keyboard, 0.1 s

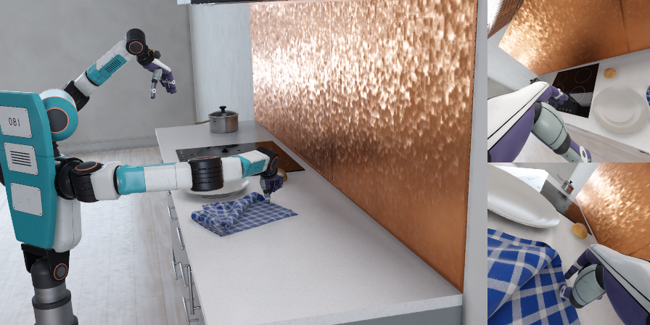R 55 679 2030, 2 99 11, 18 -12 98, 0, tips 15 34 122, 16 61 122, 6 36 87, -9 31 78, -18 32 70. L -310 301 2175, 0 100 0, -56 0 -83, 93, tips 15 10 122, 21 -103 119, 4 -105 123, -13 -106 119, -28 -102 98. Camera 1615, -1 26 97, 100 5 0

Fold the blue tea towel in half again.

R> f2
